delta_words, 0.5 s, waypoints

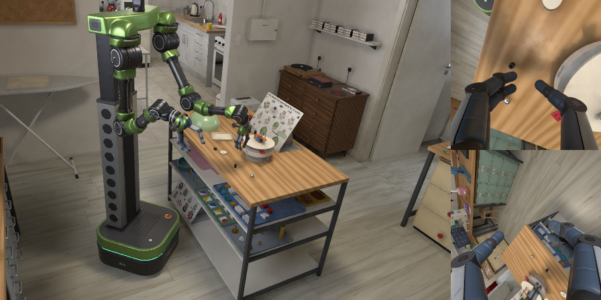R -75 768 1480, 56 78 -29, -75 62 22, 72, tips 0 -45 145, 12 44 147, -12 44 147. L 180 970 1897, -4 100 -5, 63 6 77, 29, tips 0 23 145, 12 -23 147, -12 -23 146. Base. Camera 1093, 4 47 88, 100 -9 0

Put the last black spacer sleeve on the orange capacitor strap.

R right 0 open 1t500500500i500500500m500500500 L left 24 down 77 near 38 tipaway 0 close 1t500499500i500500500m500500500 B500500500
